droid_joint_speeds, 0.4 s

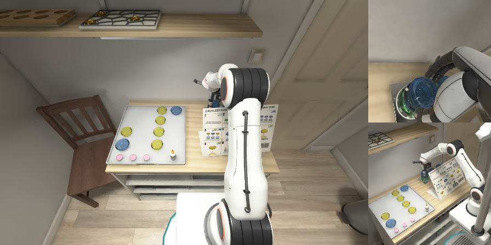R joints -1 42 86 -58 37 69, 789 -60 110, 0 0 -100, 76 -64 0, 76, tips 21 18 177, 34 116 178, 9 114 178, -14 60 80, -31 60 72. Torso joints 586. Base. Head 0 50. Camera 20 156 828, 64 0 -77, 0 -100 0

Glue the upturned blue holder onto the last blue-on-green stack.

[0.00, 0.03, 0.01, -0.05, -0.03, 0.07, 0.55, 0.000, 0.000, 0.000, 0.000, 0.000, 0.000, 0.000, 0.000, 0.000, 0.000, 0.000, 0.000, 0.000, 0.000, 0.000, 0.000, 0.000, 0.000, 0.000, 0.00, 0.00]
